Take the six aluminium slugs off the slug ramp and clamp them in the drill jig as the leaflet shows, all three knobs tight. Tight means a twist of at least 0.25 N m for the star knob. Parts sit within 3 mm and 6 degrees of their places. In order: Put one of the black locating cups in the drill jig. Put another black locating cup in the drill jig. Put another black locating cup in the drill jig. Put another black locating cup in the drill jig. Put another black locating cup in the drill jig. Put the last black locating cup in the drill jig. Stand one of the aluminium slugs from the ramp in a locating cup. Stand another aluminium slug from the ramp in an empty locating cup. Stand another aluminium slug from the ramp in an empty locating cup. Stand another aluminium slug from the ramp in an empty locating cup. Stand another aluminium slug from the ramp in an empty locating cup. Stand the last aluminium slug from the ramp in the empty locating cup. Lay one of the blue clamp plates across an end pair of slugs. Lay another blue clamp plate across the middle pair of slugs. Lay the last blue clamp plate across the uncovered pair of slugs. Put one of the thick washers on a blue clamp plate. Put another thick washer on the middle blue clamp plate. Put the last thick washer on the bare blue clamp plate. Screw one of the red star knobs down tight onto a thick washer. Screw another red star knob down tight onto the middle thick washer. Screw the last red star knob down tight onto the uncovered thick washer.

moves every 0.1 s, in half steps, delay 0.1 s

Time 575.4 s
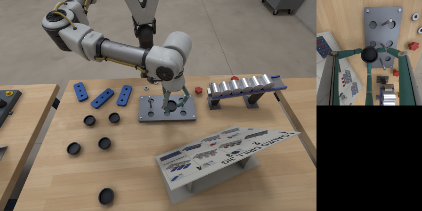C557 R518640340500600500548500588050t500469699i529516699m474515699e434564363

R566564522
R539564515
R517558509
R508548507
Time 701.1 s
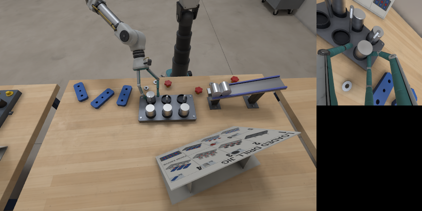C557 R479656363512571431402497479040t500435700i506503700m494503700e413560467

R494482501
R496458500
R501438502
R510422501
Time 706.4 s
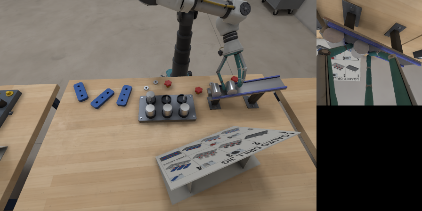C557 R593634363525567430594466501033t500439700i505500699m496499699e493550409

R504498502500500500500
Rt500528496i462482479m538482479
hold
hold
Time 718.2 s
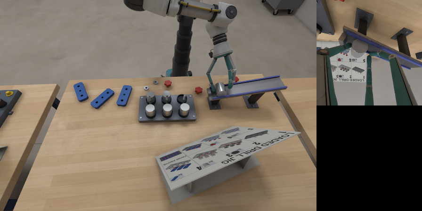C557 R582636363525567430594466501042t500432699i506503700m494503699e481554411

Rt500502501i496498500m502499500
Rt500505501i495497498m504498499
R502498503500502500500t500514500i484491492m515492493
R501498502t500525499i473485485m527486486
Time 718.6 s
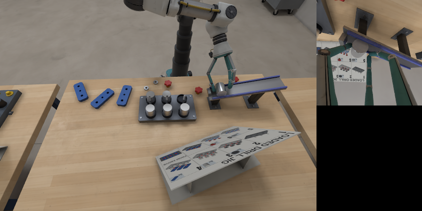C557 R582636363525567430594466501037t500435700i504501700m495502699e481554411

R501498502500500500500t500529497i466483480m534483480
hold
R501498502499500498500t500528496i461482479m538482479
R503498501500500500500i461481479
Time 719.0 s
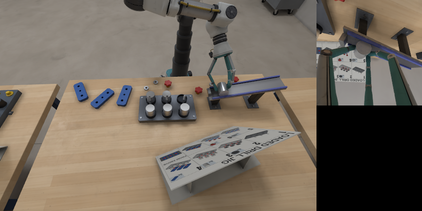C557 R582636363525567430594466501028t500446699i503498698m497498698e481554411

R504496502
R501492502
R499484503i461480477
R497472502m538481478
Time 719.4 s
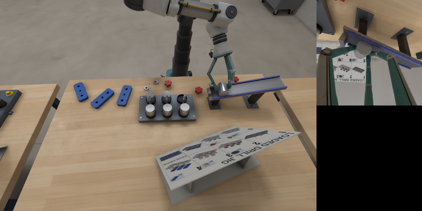C557 R582636363525567430594466501027t500447699i503499700m497498699e481554411

R492460502
R490450503
R488446503
R490458503
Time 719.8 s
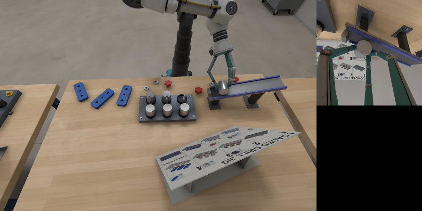C557 R581632363525567430594466501027t500447699i504499700m497498699e479552411

R495474503
hold
hold
hold
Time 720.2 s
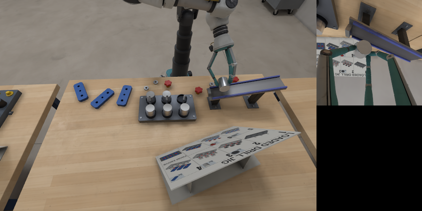C557 R580627363525567430594466501027t500447699i504499700m497498699e477549412

R467490503509518483500
R435486503517540462500
R404484505527564443500
R393484507532578431500
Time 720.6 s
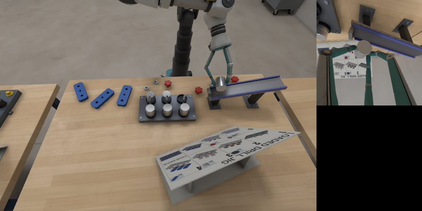C557 R572626363524568431587453483027t500447699i504499700m497498699e469551414

R397486509535588424500
R401488509536592422500
R407492508534596420500
R408494505533598421500
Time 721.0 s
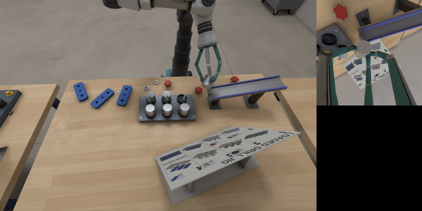C557 R556624363521573434543433439028t500447699i503499700m497498699e453557421

R411500503533600421500
R413504502532600424500
R417508504530602425500
R420512505530604427500
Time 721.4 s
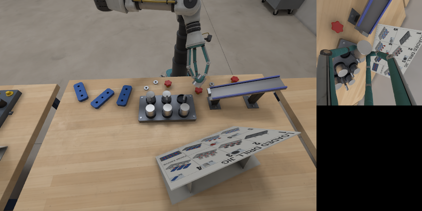C557 R541626363517576438476442422028t500447699i503499700m497498700e443562429

R419522503528604428500e449520548
R419538500526604429500e447516549
R424556500524600433500e455522547
R435572503522594439500
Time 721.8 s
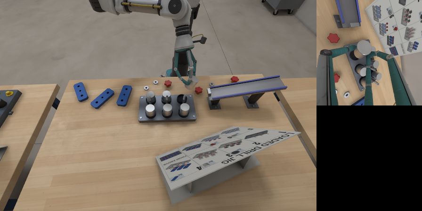C557 R528631363514580441421473445028t500447699i503499700m497498700e435565436

R453580506517574453500
R471582505511552468500
R487572505506530483500
R496560505
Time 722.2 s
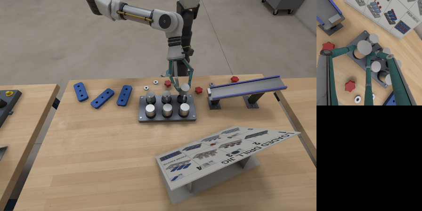C557 R521645364511582444403496474027t500447699i503499700m497498700e433570439

R500538504
hold
hold
hold
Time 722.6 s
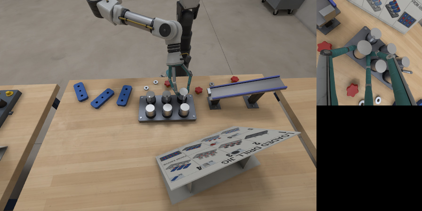C557 R521650364511582444403497477027t500447699i503499700m497498700e433572439

hold
R502502503
R503506505497500499500
R502510503
R503508501
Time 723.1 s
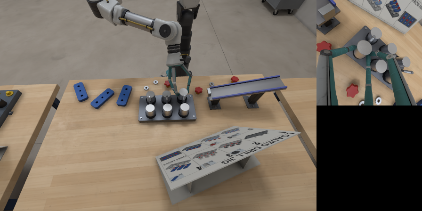C557 R521651364511582444403497477027t500447699i503499700m497498700e434573439

R502506496
R505504493497500499500
R505508497492500498500
R505510504485500497500
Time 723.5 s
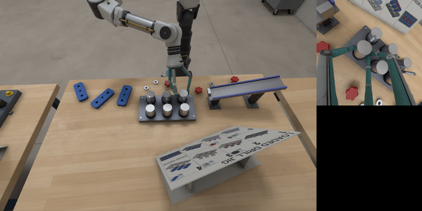C557 R522652363511581443403497477027t500447699i503499700m497498700e434573439

R503514512479500496500
R500516516476500495500
R500516516477500497500i461480476
R502512515482500497500
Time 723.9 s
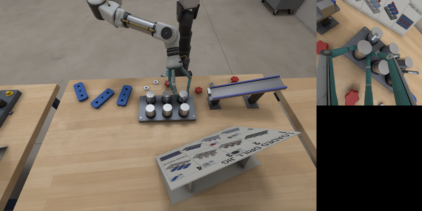C557 R522655364513574434403496477027t500447699i503499700m497498700e432576441

hold
R502502508
R503500505497500499500
hold
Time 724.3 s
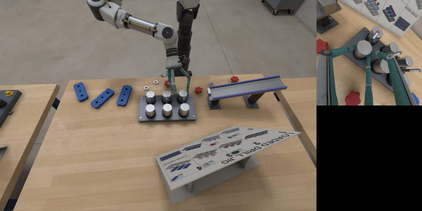C557 R522656364513570430403496477027t500447699i503499700m497498700e432577442

hold
hold
Rt500488500i490497494m509498495
Rt500481499i502504499m498505500
Rt500481499m498505500
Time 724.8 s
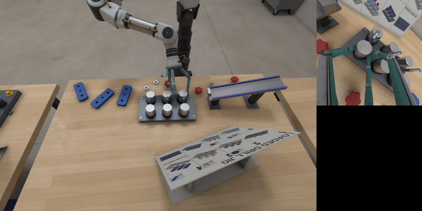C557 R521656364513570430403496478031t500442699i504499700m496499699e432577442

R504498502t500491499
Rt500503501
Rt500507502
hold
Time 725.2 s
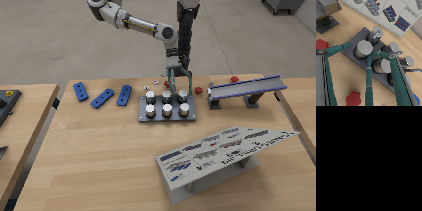C557 R522656364514570430403496477042t500431699i506503699m494503700e432577442

hold
Rt500501500
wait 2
R498490501
R496482500
R496464500
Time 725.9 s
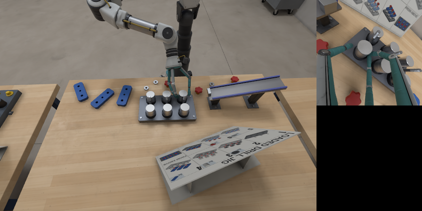C557 R522656364514570430403496477039t500435700i506503699m494503700e431577443

R498446501
R498424501e485464506
R498408501
R500394500
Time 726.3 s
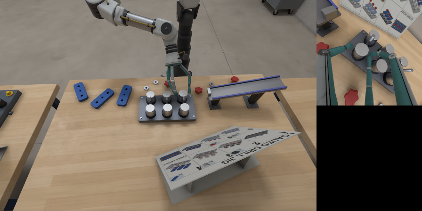C557 R521648364514570430403496477039t500435700i506503699m494503700e430572443

R503392501
R504418502
R504450502
hold
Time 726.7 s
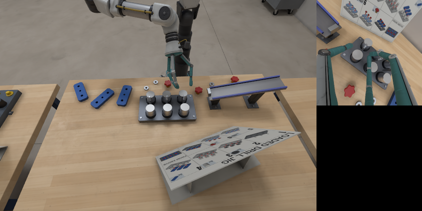C557 R521633364514570430403496477039t500435700i506503699m494503700e428568443

hold
hold
hold
B499500500
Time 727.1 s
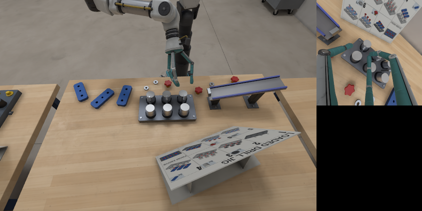C557 R521631364514570430403496477039t500435700i506503699m494503700e428568443

B491496500
B478490500
B465483500
B459480500
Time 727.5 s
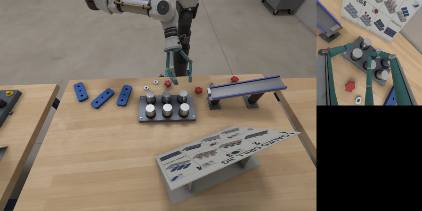C557 R516631370513570430403496477039t500435700i506503699m494503700e422567451

B462482500
B474488499
hold
hold
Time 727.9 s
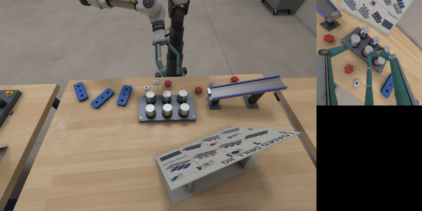C557 R505632380514570430403497478039t500435700i506503699m494503700e414568460

hold
hold
hold
hold
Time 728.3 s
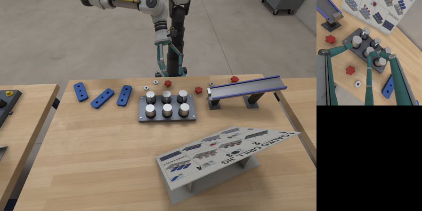C557 R508631380513570430403496478039t500435700i506503699m494503700e415568459

hold
hold
hold
hold
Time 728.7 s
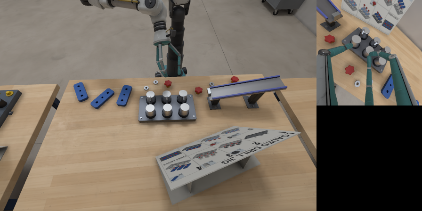C557 R507631379513570430403496478039t500435700i506503699m494503700e415568459

hold
Rt500489500i507505499m493504499
Ri509506500m491505500
Rt500490500i510506501m490506501
Rt500492500i512507502m489507501
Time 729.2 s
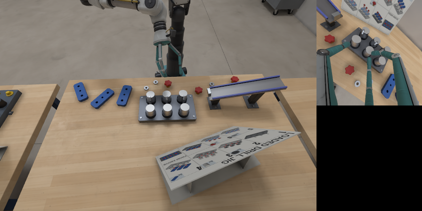C557 R507631379513570430403496478061t500424700i515509699m485508700e415568459

Rt500492500i512507501m489507501
Rt500494499i511506500m489506500
Rt500497500i511506500m489506500
Ri511506500m489506500
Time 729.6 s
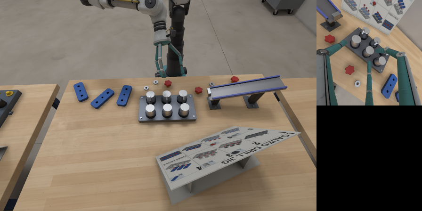C557 R507631379513570430403496478089t500415699i529517700m471517700e415568459

Ri512506499m489507499
Ri509505499m490506499
hold
hold
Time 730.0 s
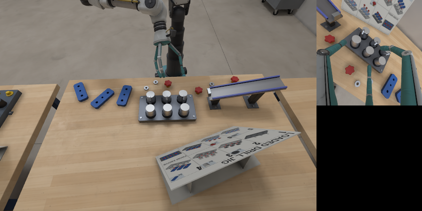C557 R507631379513570430403496478109t500415700i542524700m458524699e415568459

hold
R467506498506490510500
R431518496516480523500
R390528490527464538500
R370534487536448546500
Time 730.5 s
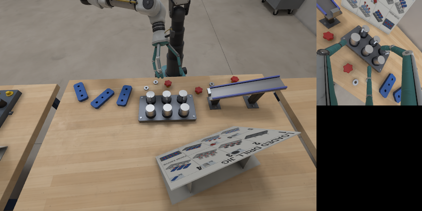C557 R504633379513572432404493474109t500415700i542524700m458525699e413566461

R364540484545436550500
R366542485550426550500
R370542487552420546500
R374542490554416541500
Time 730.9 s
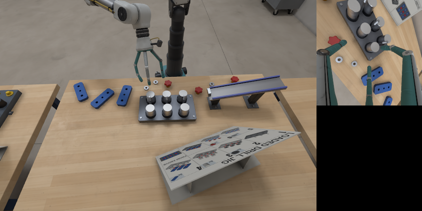C557 R480641378508590456424477439109t500415700i542524700m458525699e408563467

R376544489552416534500
R381548490550420526500
R389552492543430519500
R403552496535444512500
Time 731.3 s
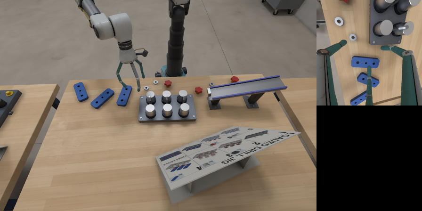C557 R460650377503599486462488408109t500415700i542524700m458525699e412565462

R426552499523462508500
R450548501515478505500
R473536502506490503500
hold
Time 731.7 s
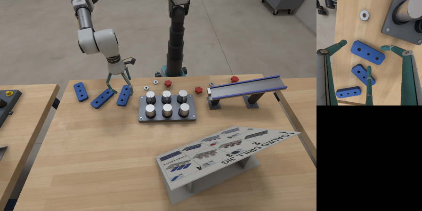C557 R448658377501600500482500402109t500415700i542524700m458525699e415567459

hold
hold
hold
R498518501
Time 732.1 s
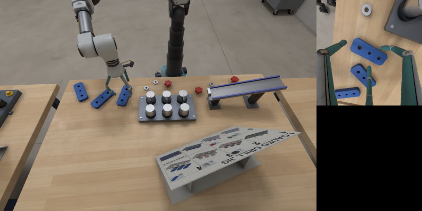C557 R447660377500600500483500402109t500415700i542524700m458525699e415568459

R496538498
R495548496
R497542495e514512485
R499526498e510508490
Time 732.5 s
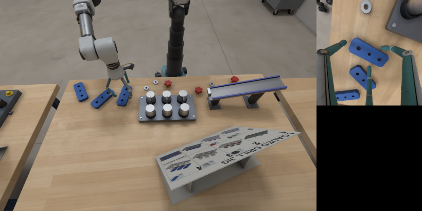C557 R446666376500600500483501402109t500415700i542524700m458525699e416570458

hold
hold
hold
hold
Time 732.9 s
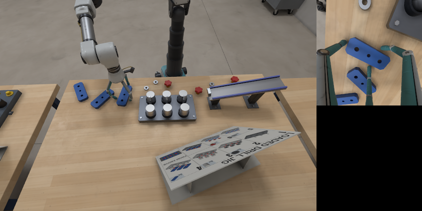C557 R446668376500600500483500402109t500415700i542524700m458525699e417570458

hold
hold
R501494502
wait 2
R501496502500502500500t500505500i495497500m505497500
Rt500510500i490494500m510494500
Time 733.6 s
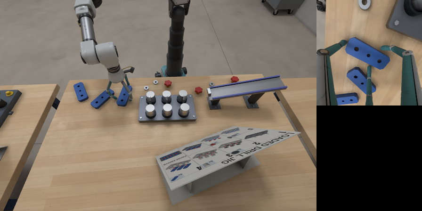C557 R446668376500600500482500402106t500416700i541524700m459524699e417570458

Rt500511500i490494500m510494500
Rt500498500i489494500m510494500
Ri500501500m510494500
Rt500510501i490495498m510495498
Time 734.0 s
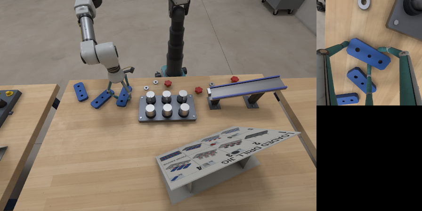C557 R446668376500600500482500402091t500419700i533518700m468518700e417570457

Rt500523501i479489494m520489494
Rt500528501i469484491m528485491
R502496503t500522501i469484491m529486491
Rt500517501i468486491m530488491
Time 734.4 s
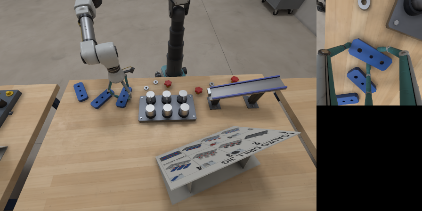C557 R446668376500600500482500402078t500433700i532516699m469514699e417570458

Rm532489491
R500494504i468488491m532490491
R502482503i467488491m532491491
R502464503
R501438502t500514500i468490491m531492491
R500422504
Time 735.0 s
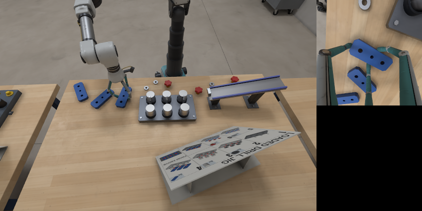C557 R446666376500600500482500402078t500434700i532516699m470515699e416569458

R500432504i468491492m531493492
R503456505t500512501m531494492
hold
Ri467490491m532493491
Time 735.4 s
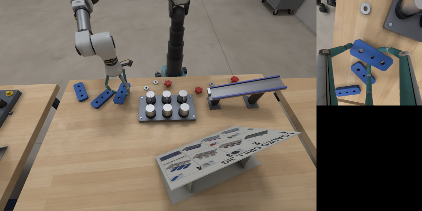C557 R446657376500600500482500402078t500435700i533518700m470517699e415566459

Rm532493491
Rt500510500i467491491m532494491
R504488502t500509500
R513458502498498501500i466491491
R529422497498496501500m532494492
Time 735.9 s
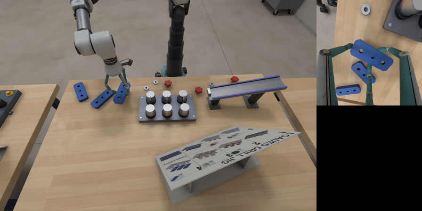C557 R446656376500600501482501402078t500436700i533519700m470518699e415566459

R560390488498492501500t500507501i466491491
R596380479500490500500t500507500m532495491
R629390467500488500500t500506500i466491491m533495491
R650408459501488502500
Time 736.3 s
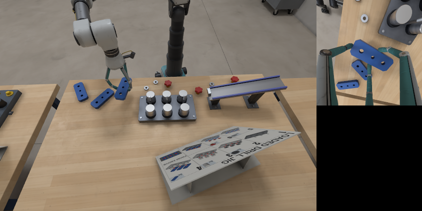C557 R455641374500600500486500401079t500436701i532520700m470519700e419562454

R662428460499488503500i466492491e590482416
R670442462499486503500
R673456464498486501500
R674468461498486501500
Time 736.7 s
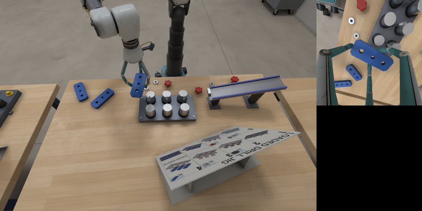C557 R480631368499600500493500400079t500437700i532520700m470519700e434560441

R676474460498486501500
R677478458498488501500i465492491
R670482462498488501500
R655490468
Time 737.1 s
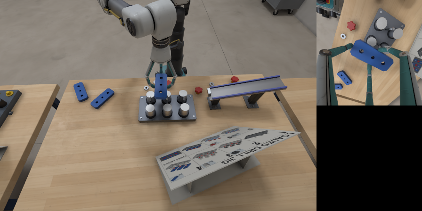C557 R507627361499600500500500400079t500437700i532520700m470519700e455558430

R625506476497492499500
R591522482
R554534490
R526540497
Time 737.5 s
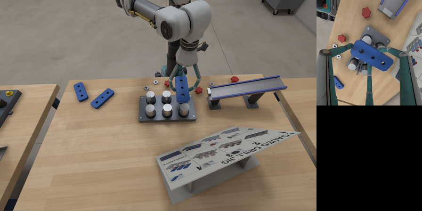C557 R527629357499600500504500400079t500437700i532521700m470519700e470559426

R510530501
hold
hold
hold
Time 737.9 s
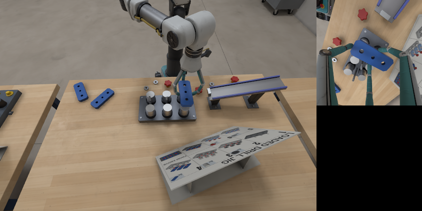C557 R529634356499600499504499400079t500437700i532521700m470519700e471561426

hold
R499506505
R498514508500498500500t499505500
R498520508t499505500
R501518506
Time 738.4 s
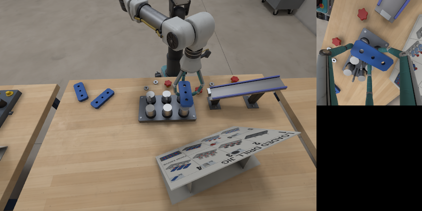C557 R528636357499600499504499400079t500437700i532521700m470519700e471562426

R505516504
R504512502
Rt499505501
R501502502t499505501
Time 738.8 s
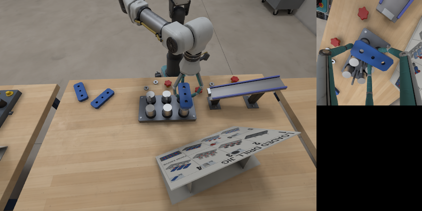C557 R529639357499600499505499400079t500437700i532521700m470519700e471564426

Rt499505500
R502496503t499505500
Rt499505500
Rt499505500
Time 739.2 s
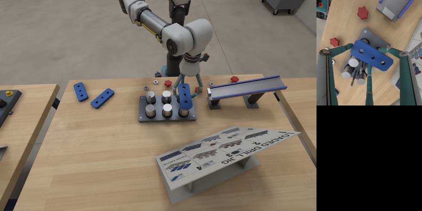C557 R529640357499600499505499400079t500437700i532520700m470519700e471564426

R502496503t499505500
R500510504t499505500i466491491
R499526503t499505500
R499536503t499505500
R501538502t499505501
